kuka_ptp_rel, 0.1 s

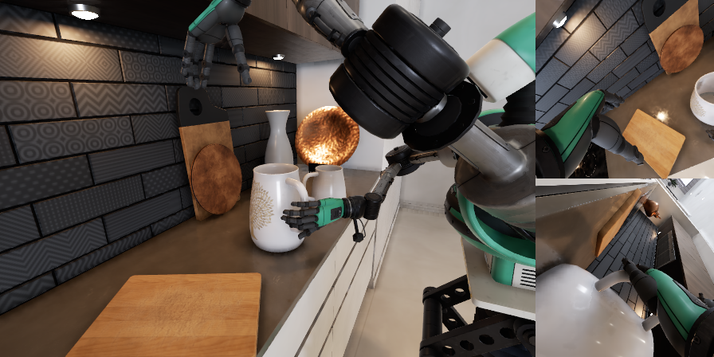R joints 72 41 -100 123 -37 -51 13, 492 32 145, 100 0 1, 0 100 0, 0, tips 59 101 76, 23 102 114, 5 119 119, -16 122 111, -38 110 95. L joints 134 40 -85 65 90 -98 25, 536 262 509, 0 0 -100, -100 0 0, 96, tips 15 12 123, 21 -106 124, 4 -106 125, -13 -107 122, -28 -104 102. Torso joints 304. Camera 174 688 467, 51 -81 -28, -85 -52 -4

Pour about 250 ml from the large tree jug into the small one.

R: PTP_REL {A1 -0.01, A2 0.06, A3 0.01, A4 0.02, A5 -0.04, A6 0.03, A7 0.04}
R: SET_middle({middle_x 0.0, middle_y -3.6, middle_z -0.7})
R: SET_ring({ring_x 0.5, ring_y -5.6, ring_z -1.4})
R: SET_little({little_x 0.6, little_y -5.7, little_z -2.7})
L: PTP_REL {A1 0.00, A2 -0.06, A3 -0.01, A4 -0.02, A5 -0.01, A6 0.00, A7 0.03}
